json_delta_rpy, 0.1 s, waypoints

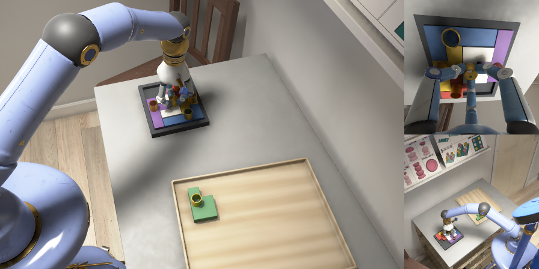R 494 347 50, -9 -2 -100, -91 40 7, 19, tips 0 -20 145, 14 7 144, -15 7 144. Base. Camera 393 -410 864, 15 59 -79, 97 -24 1

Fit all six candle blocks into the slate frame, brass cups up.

{"arm": {"position": {"x": -0.1, "y": 0.9, "z": -4.7}, "rotation": {"roll": 0.2, "pitch": 0.4, "yaw": -0.5}, "grip": 0.03, "thumb": {"thumb_x": 0.0, "thumb_y": 13.5, "thumb_z": -6.3}, "index": {"index_x": -12.1, "index_y": -10.6, "index_z": -7.9}, "middle": {"middle_x": 12.3, "middle_y": -9.6, "middle_z": -8.0}}, "base": {"forward": -0.1, "left": 0.0, "turn_left": 0.0}}
